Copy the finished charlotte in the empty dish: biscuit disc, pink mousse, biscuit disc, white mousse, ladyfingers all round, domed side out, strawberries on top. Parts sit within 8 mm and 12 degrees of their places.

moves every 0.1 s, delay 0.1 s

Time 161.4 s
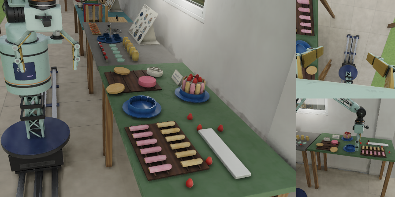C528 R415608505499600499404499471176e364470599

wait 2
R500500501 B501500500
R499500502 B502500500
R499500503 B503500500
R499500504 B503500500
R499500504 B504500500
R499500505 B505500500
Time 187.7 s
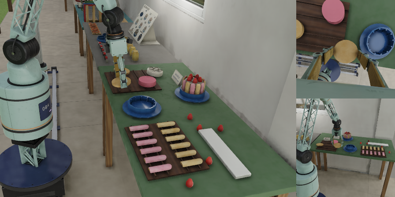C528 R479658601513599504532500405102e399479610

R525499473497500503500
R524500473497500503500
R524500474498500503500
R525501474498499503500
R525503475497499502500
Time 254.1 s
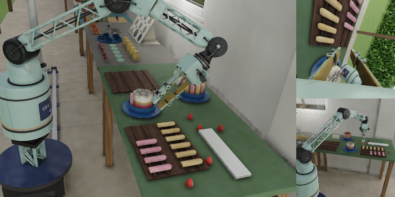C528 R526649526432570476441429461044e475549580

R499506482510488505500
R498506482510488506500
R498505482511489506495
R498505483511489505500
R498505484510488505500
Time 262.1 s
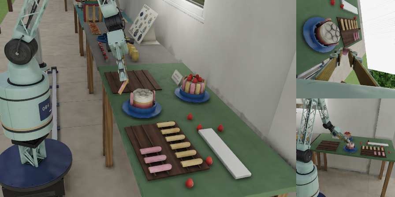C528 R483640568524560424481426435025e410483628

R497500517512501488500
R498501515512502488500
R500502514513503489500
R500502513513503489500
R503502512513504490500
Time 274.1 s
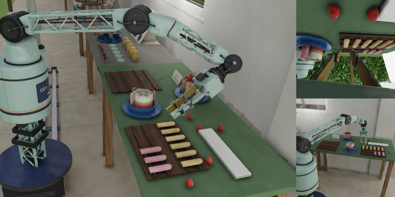C528 R543662531427560468533490406041e496573584

R502512498506500501500
R502515498504500500500
R501515499
R500512499
R500507499500500500500
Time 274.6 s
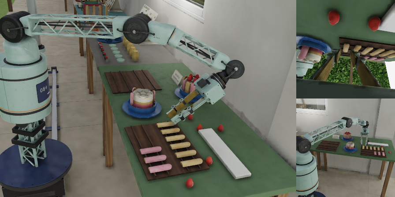C528 R544668530426563475533500406041e497582580

R500504499
hold
hold
hold
R500503500
R500505500
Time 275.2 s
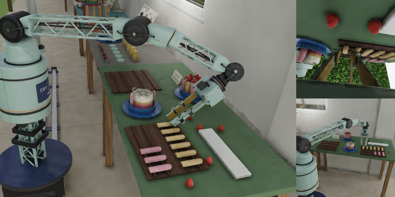C528 R544670530426563475533500406041e497584580

R500506500
R500504500
hold
R500500500500500500481
hold
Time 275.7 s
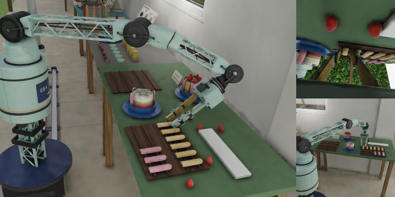C528 R544673530426563475533500406041e497585580

hold
hold
hold
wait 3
R499496500
R499492500
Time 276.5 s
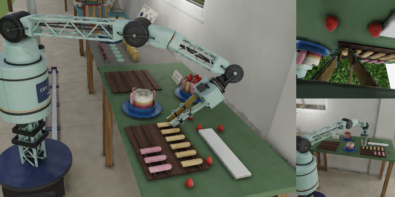C528 R544673530426563475533500406025e497585580

R500486500
R500482501500499499500
R496480503499498497500
R493479505499497495500
R492480506499497493500
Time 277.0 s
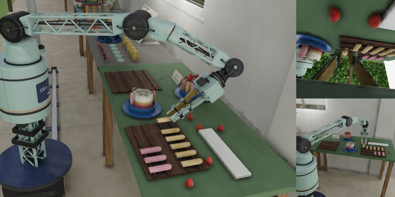C528 R543665531427563473534499406025e496574581

R491481508499497491500
R489481509500497490500
R489481510500497489500
R488481511501498488500
R486480512501498487500
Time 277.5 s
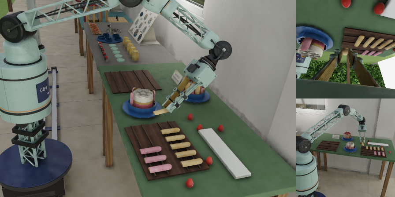C528 R537655535439571465540490409025e487539587

R484481511502498487500
R483482511502499486500
R481482511502500486500
R480480512503501486500
R482481513503501486500
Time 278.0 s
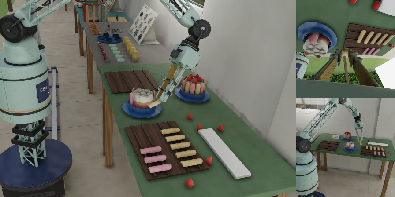C528 R528646541460584463540479411025e469505593

R483483513503501486500
R482484514504501486500
R481485513504502486500
R481485513504502487500
R482486513504502487500
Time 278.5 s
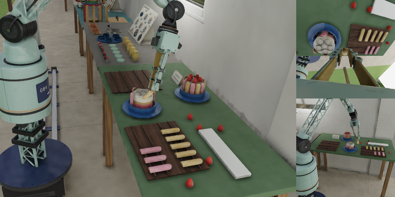C528 R518637548484593465532472410025e446479597

R483487513505503487500
R483487512505503487500
R483487511505503488500
R483488511505503488500
R483490511505504488500
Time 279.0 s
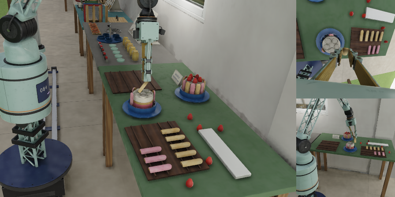C528 R509629556507595471520470407025e423462600

R483490512505504488500
R483491512505503488500
R482492511506504488500
R484493511506504488500
R485494511506504488500
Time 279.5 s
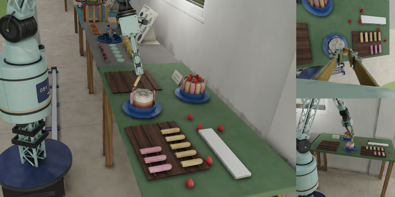C528 R500624562529593477506474404025e404452602

R486495510506505489500
R487496509506505489500
R488498510506504490500
R489499509505504490500
R490501510506504492500
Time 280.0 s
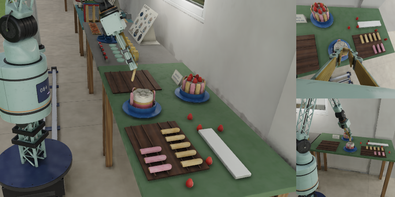C528 R493619567548586483493485401025e391447603

R493501508505504493500
R494501506505503494500
R495499505504503494500
R495500504504502496500
R497501503502501497500
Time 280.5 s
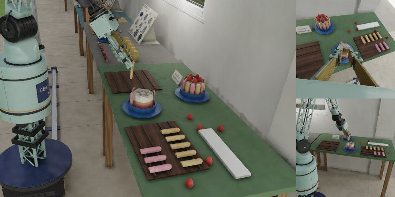C528 R488619570558580486484495401025e388446602

R498501501502501498500
R498500501
R499500500501500499500
hold
hold
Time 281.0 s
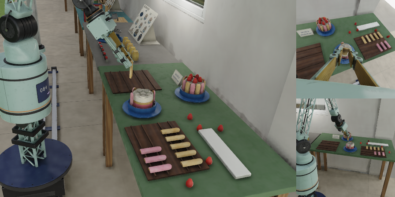C528 R487619571561578488483499402025e388446601

hold
R500502500
R500506500e501505501
R500513500e500513501
R500519500e500519501
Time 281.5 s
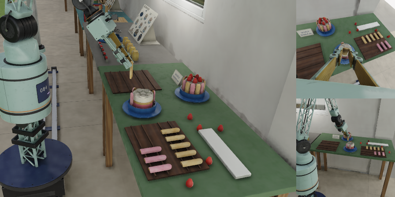C528 R487620571561578488483499402025e389447600

R500524500e504522499
R500525500e506522498
R500523500e503521500
R500521500e501521501
R500520500e499520501
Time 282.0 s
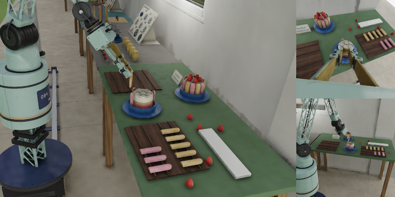C528 R487633571562578488483499402025e391459600

R500520500e499520501
R500520500e499520501
R500520500e499520501
R500520500e499520501
R499517500e496519503
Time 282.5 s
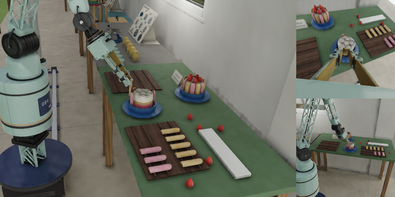C528 R487644571562578488483499402025e390470600

R500511500e493515504
R500504500
hold
hold
hold
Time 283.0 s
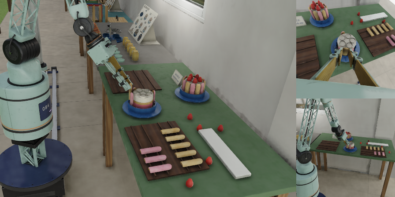C528 R487649571562578488483499402025e388476601

hold
hold
R501500500
R502501499
R502501499
R503501499
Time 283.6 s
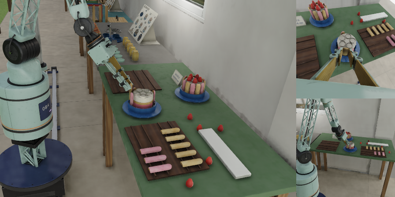C528 R488649571561578488483499402025e389476600

R502501499
R502502499
R501502500
R500503500
R500504500
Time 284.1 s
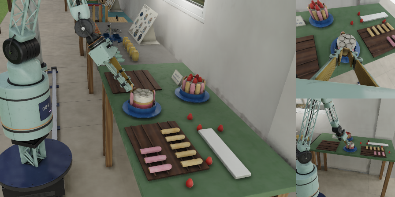C528 R489650571561578488483499402025e390477600

R501504500
R501504499
R500504499
R500503500
R500502500
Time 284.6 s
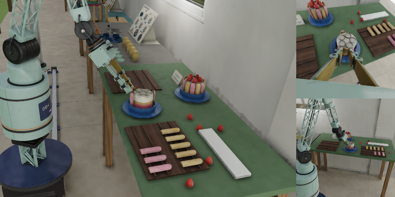C528 R489652570562578488483499402025e393478598

R499501500
hold
hold
R500501500500500500514
R500500500500500500508
R500500500
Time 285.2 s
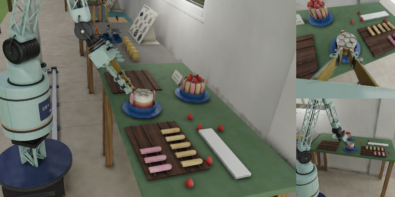C528 R489653570562578488483499402030e393478598

hold
hold
hold
hold
hold
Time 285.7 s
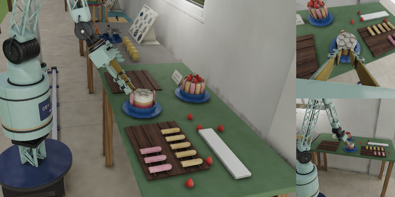C528 R489653570562578488483499402033e393478598

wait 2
R500497500
R501494499500500500504
R500489500
R500485500500500500507
R499481500
